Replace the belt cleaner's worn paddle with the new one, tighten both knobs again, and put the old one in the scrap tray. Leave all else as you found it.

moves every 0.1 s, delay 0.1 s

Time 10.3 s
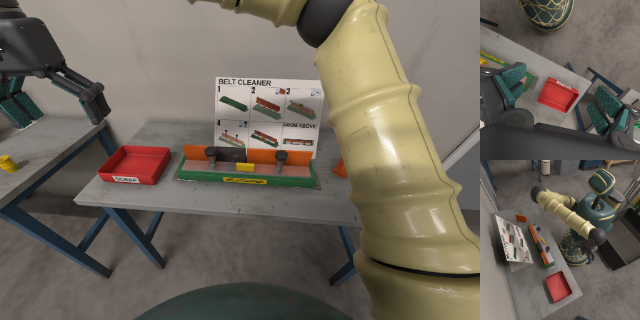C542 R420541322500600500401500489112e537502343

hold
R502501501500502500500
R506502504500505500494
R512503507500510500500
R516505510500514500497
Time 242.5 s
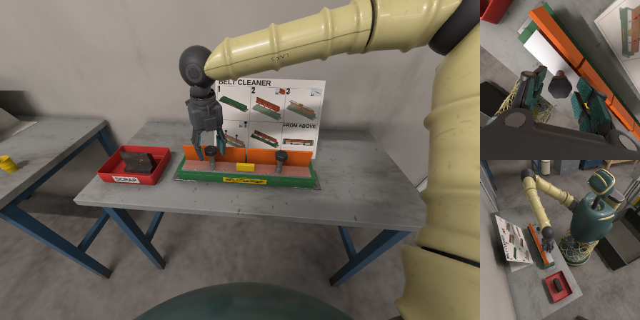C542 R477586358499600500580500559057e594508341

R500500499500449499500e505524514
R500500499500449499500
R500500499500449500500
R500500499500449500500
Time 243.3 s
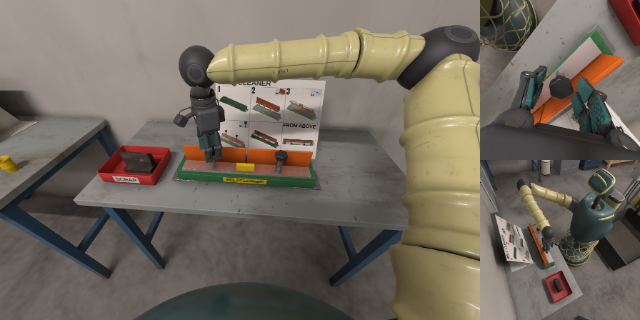C542 R476585357500600500443500582057e597526351

R499501500500449499500
R499501500500449499500e498520509
R499500500500449500500
R500500500500449500500
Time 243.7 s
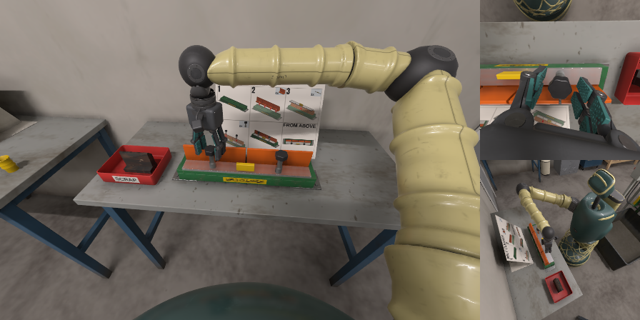C542 R476585357500600500404500528057e597532354

R500500499500448500500
R499500499500449500500e497518507
R499500500500449499500
R500500500500449499500
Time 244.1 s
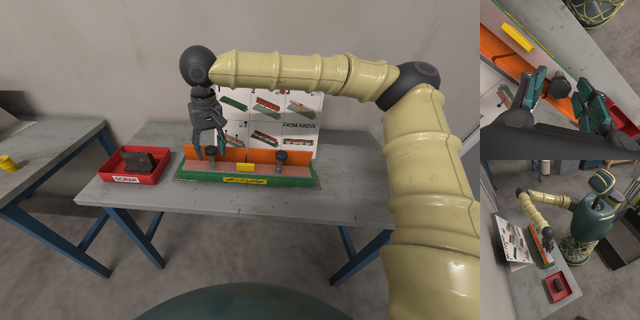C542 R477586356500600500416500445057e596542357

R500500500500449500500e498518506
R500500500500452500500
R500500501500470500500
hold
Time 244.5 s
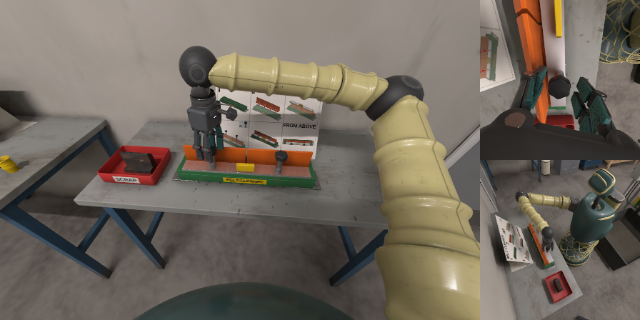C542 R477586357500600500473500404057e595548359

hold
R500500500500500500460
R500500500500500500460
R500500499500500500460
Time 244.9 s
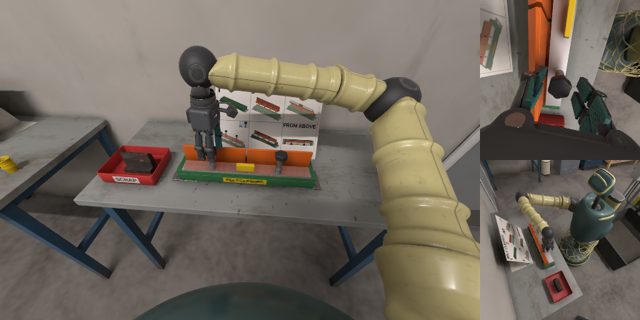C542 R477586357500600500476500403057e595548359

R500500499500500500462
hold
hold
R500501499500508500500
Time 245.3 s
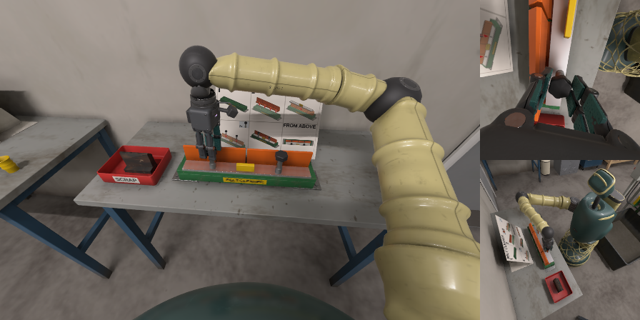C542 R477586357500600500476500403038e595548359

R500502499500518500500
R500502499500532500500e501493497
R500502499500545500500
R500502499500552500500
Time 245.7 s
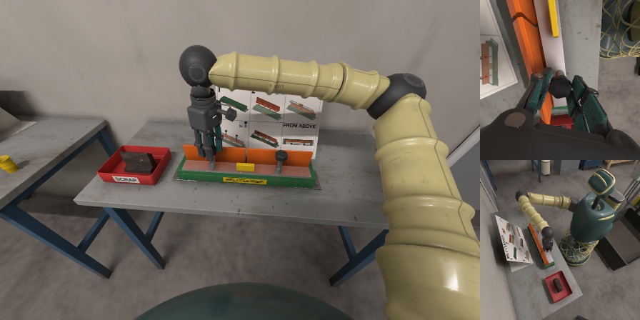C542 R477585357500600500444500417038e596545358

R500502499500553500500e502484495
R500502499500552500500
R500502499500552500500
R500502499500552500500
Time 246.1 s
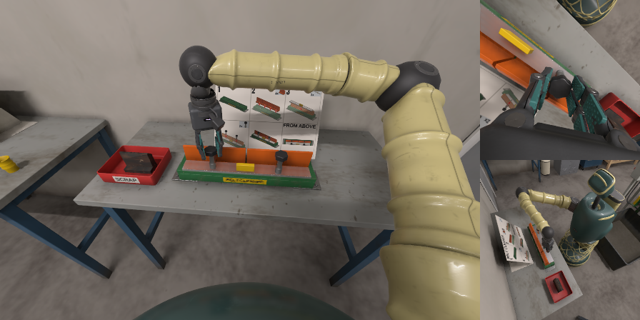C542 R476586357500600501401500490038e597537355

R500502499499552500500e500485494
R500502499499553500500
R500502499500553500500
R500502499500552500500e499482492
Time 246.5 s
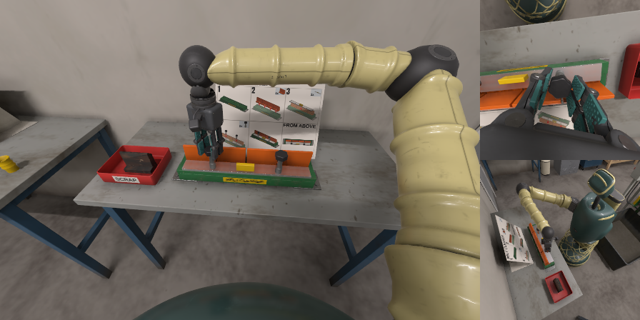C542 R476585357500600500416500555038e597531353

R499501499500552500500
R499501499500553500500
R500502498500553500500
R500501499500552500500e498481491
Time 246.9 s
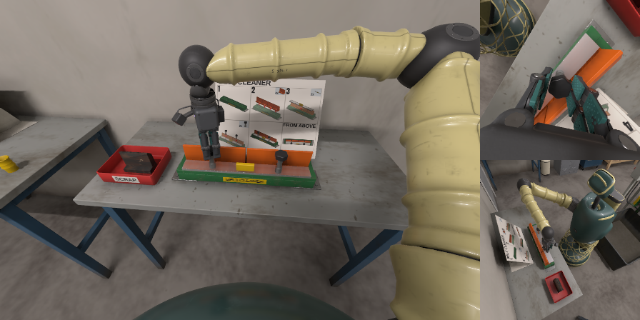C542 R476585358500600500479500598038e596522349

R500501499500552500500
R500501499500552500500
R499500499500552500500
R499500499500552500500
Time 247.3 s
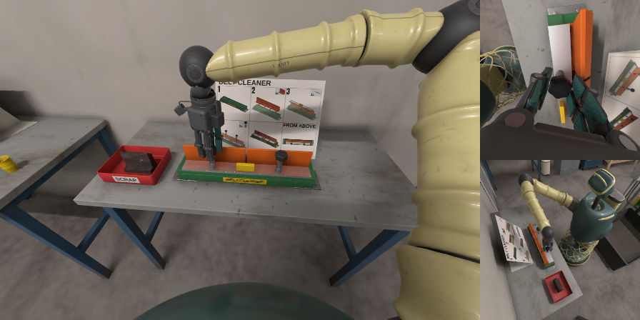C542 R477586358499600500562500579038e595510343

R500501499499552500500e493478488
R500500499499551500500
R500500499499551500500
R499500499499552500500
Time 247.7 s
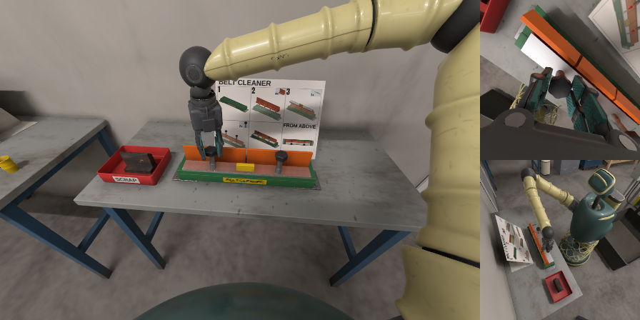C542 R477586358500600500599500513038e592500337

R499501499500552500500e489477483
R499501499500552500500
R499501499500552500500
R499501499500552500500
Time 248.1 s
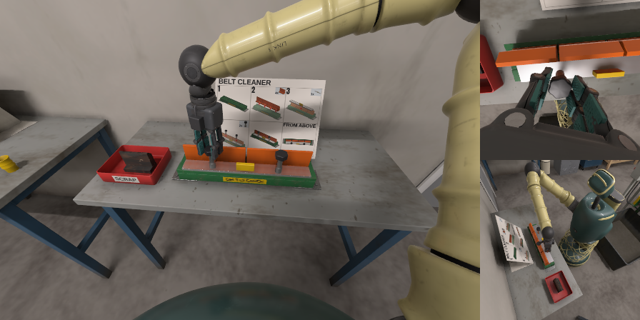C542 R477585357500600500585500447038e588492331

R499501499500548500500
R499501499500530500500
hold
R499500499500502500500
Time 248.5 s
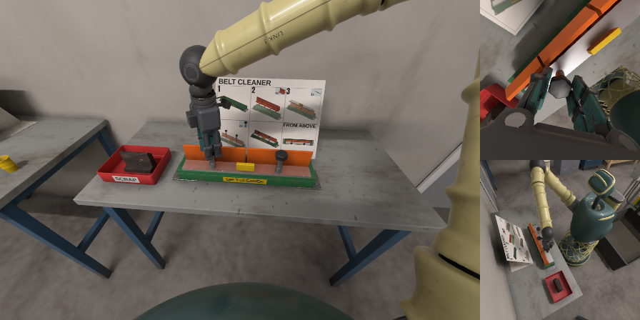C542 R477585357499600500544500410038e583482323

hold
hold
R499500499500499499519
hold
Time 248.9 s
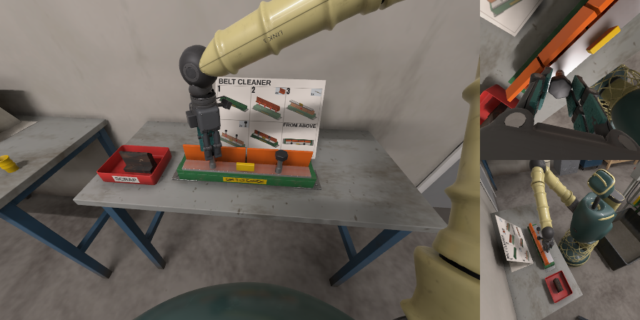C542 R477585357499600500543500410038e582482322

hold
R500500500
R500500500500499500500
R500500499500494500500
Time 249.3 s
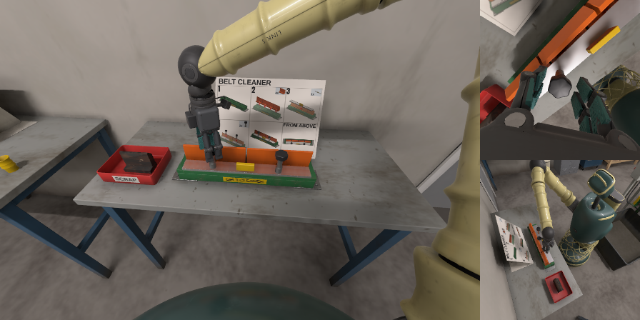C542 R477585357500600500544500410057e582481322

R500500499500486500500
R500500500500470500500
R500500500500456500500
R500500500500449500500
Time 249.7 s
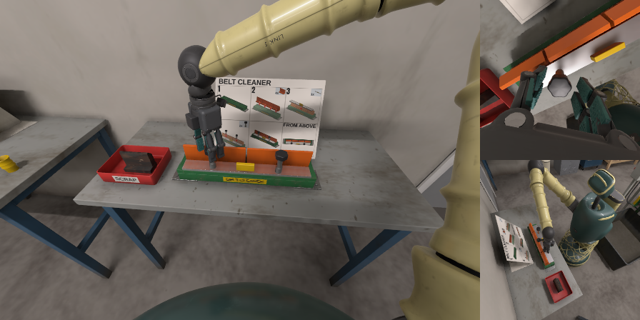C542 R477585357500600500577500436057e586488328

R500500500500448500500
R500500500500447500500e514530522
R500500501500448500500
R500500501499448500500
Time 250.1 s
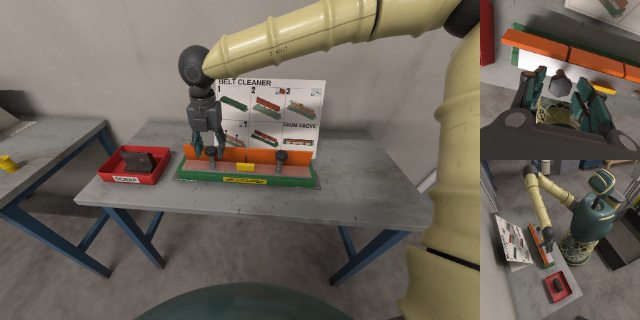C542 R477585357500600500600500500057e591497335

R499500500499447500500
R499500499500447500500
R500501500500448500500
R500500500500448500500e506526514
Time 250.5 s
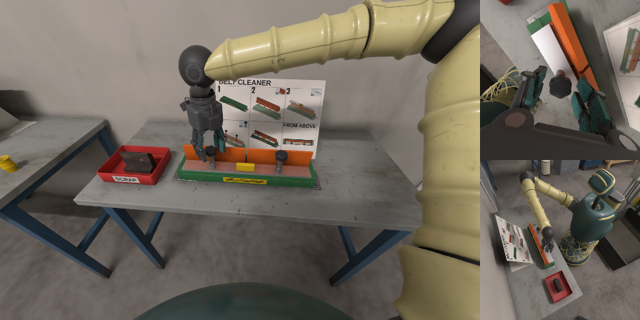C542 R477585357500600500570500571057e594508341

R500501500500448500500
R500501500500448500500
R500500499500448500500
R499500499500448500500
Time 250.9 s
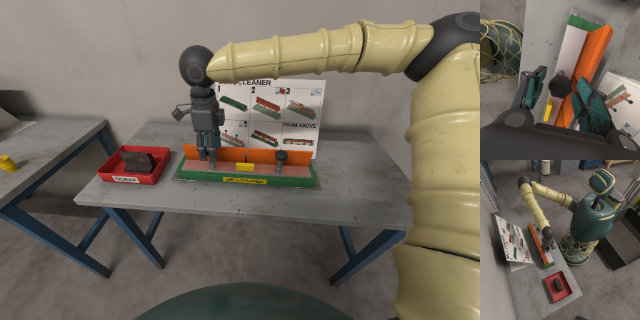C542 R477585358500600500499500600057e596518347

R499500500500448500500e501522511
R499500500500447500500
R500501500500447499500
R499501500500448499500
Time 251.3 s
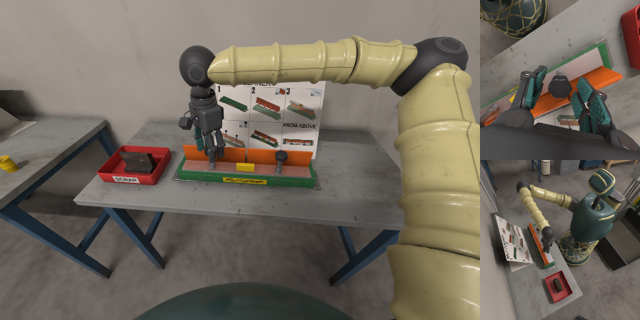C542 R476586357500600500428500570057e597527351

R499500500500448500500e499521509
R500500500500448500500
R500501500500448500500
R500500500500448500500e498519506
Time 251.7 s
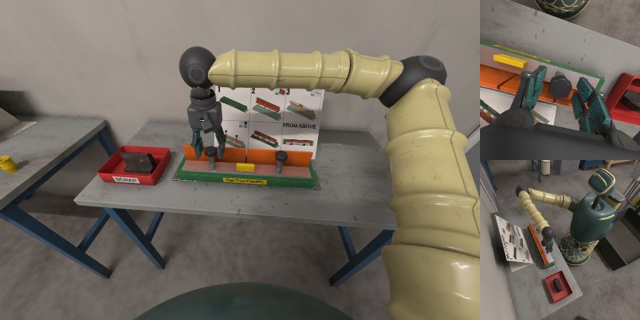C542 R476586357500600500400500498057e597536355

R500500500500448500500
R500500500500447500500
R499500500500451500500
R499501500500470499500
